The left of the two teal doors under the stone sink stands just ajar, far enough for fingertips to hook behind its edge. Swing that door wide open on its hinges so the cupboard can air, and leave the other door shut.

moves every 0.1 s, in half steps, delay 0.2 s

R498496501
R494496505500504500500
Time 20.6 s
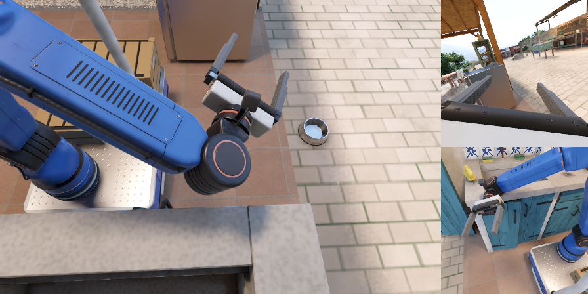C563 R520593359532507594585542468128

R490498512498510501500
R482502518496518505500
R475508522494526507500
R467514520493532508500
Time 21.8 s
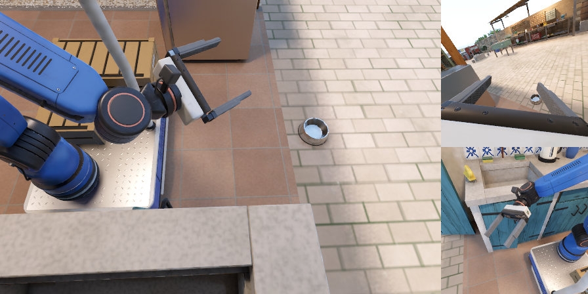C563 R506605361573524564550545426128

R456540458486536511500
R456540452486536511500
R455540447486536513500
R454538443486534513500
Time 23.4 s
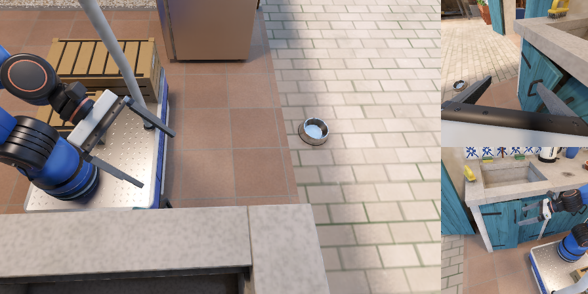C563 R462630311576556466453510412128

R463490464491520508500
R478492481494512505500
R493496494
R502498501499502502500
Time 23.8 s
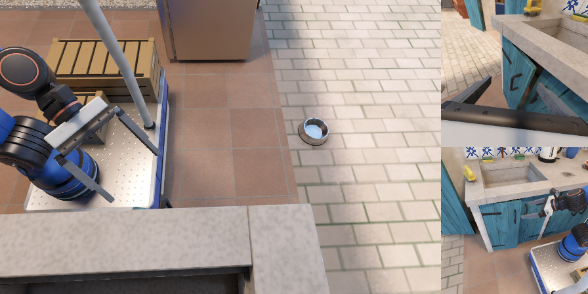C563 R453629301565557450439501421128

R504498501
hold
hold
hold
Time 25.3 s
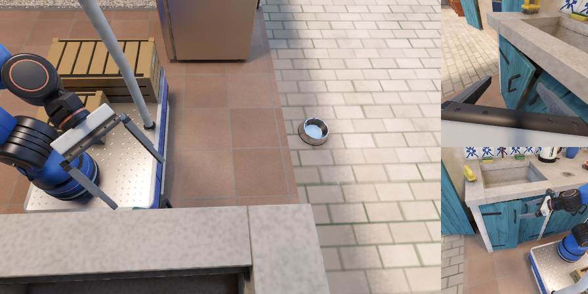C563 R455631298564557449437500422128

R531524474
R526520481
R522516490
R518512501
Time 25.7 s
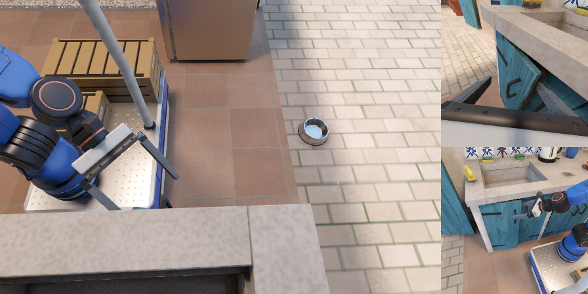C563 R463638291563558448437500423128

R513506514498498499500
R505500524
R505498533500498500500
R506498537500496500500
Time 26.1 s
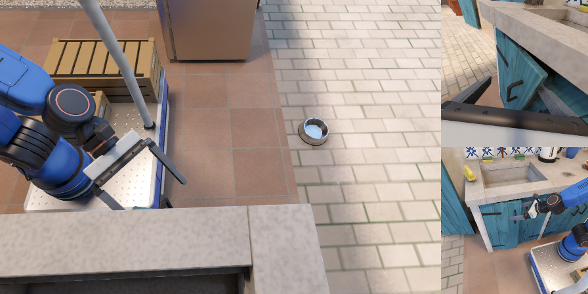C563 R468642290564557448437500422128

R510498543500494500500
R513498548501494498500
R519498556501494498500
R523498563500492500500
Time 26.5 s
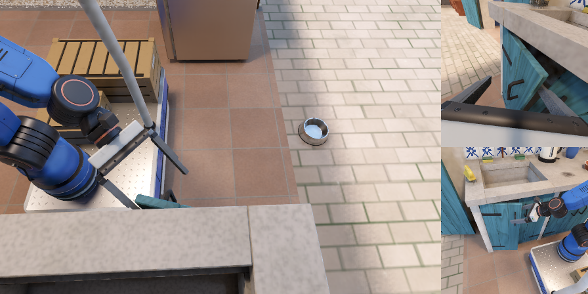C563 R468642296564557449438500421128

R526498574500488500500
R530498582500486500500
R532498582500486500500
R537498582500486500500
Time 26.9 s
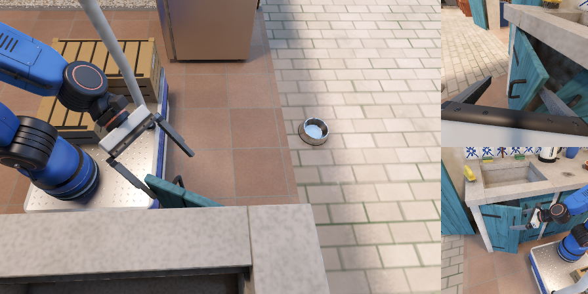C563 R473642310568556452443500418128

R539498580501486498500
R546498578501484498500
R551498575500484500500
R556496571500484500500
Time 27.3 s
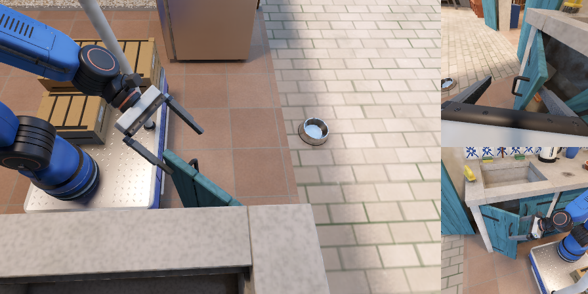C563 R480642326572556458450500413128

R562498566501484498500
R566498561501482498500
R569498556501484498500
R573496550501484498500
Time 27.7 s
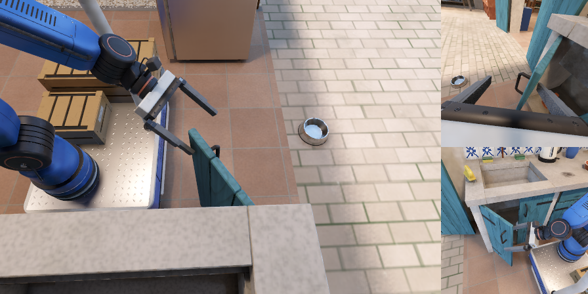C563 R489642339575556465458499409128

R577496543501484498500
R579496536500486500500
R577496529500488500500
R573496521501490498500
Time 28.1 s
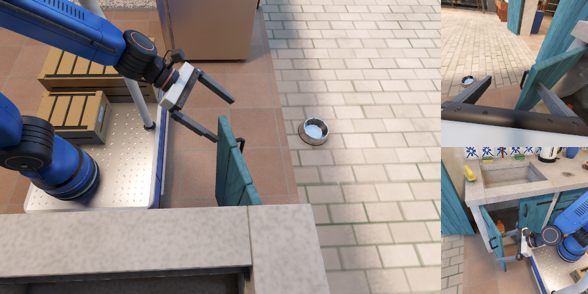C563 R506642351580555475470500405128

R563496514501490498500
R554496509499492498500
R544496507
R539494503501496498500
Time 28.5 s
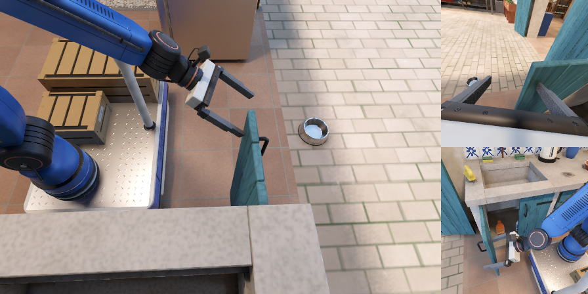C563 R521642355581555481477500403128

R531494501
R523496500
R512496501
hold
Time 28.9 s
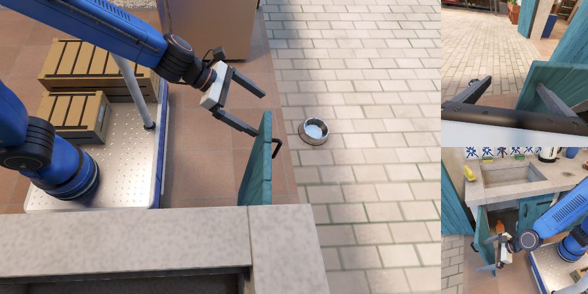C563 R530642356582555483480500402128

hold
R499496502
hold
hold
R498496501
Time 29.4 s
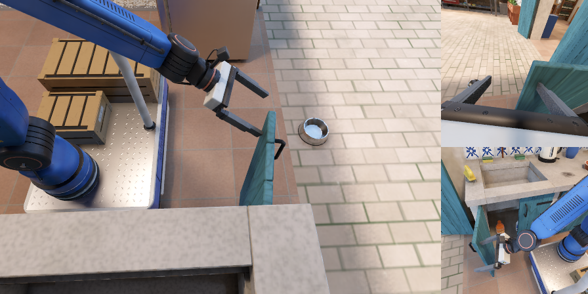C563 R531642356582554483480500402128

hold
R498496501
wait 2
R484488504
R469478508
R449462512
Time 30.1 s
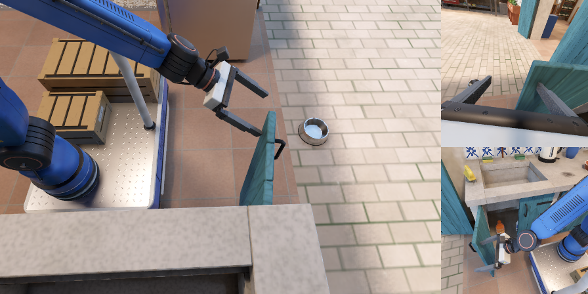C563 R531642356582554483480500402128

R433452516
R422446517
R424448517
R440460514
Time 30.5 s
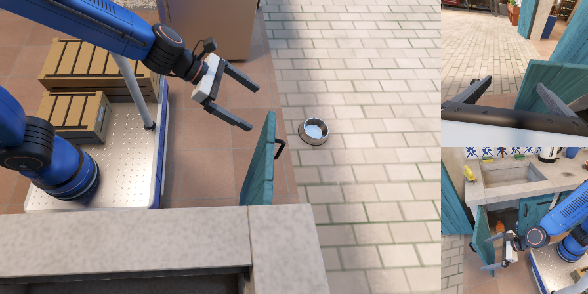C563 R522636358582554483480500402128

R460472509
R480486505
hold
hold
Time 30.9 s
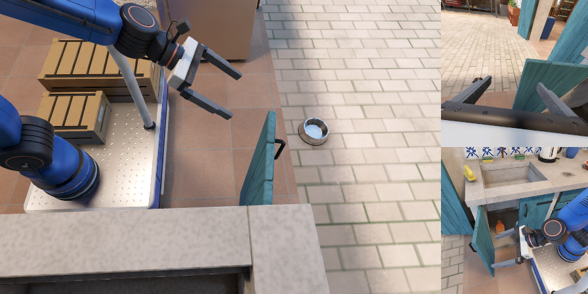C563 R510628360583554483480500402128

hold
hold
hold
hold
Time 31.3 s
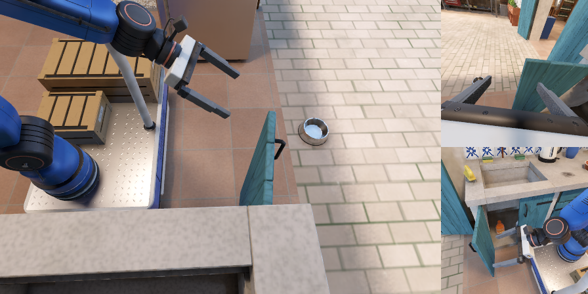C563 R508627360582554483480500402128

hold
hold
hold
hold
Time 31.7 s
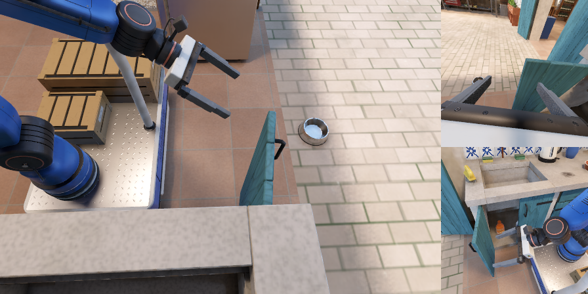C563 R508627360582554483480500402128

hold
hold
hold
hold
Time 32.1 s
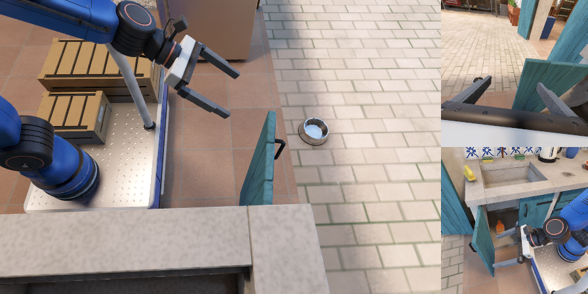C563 R508627360582554483480500402128

done
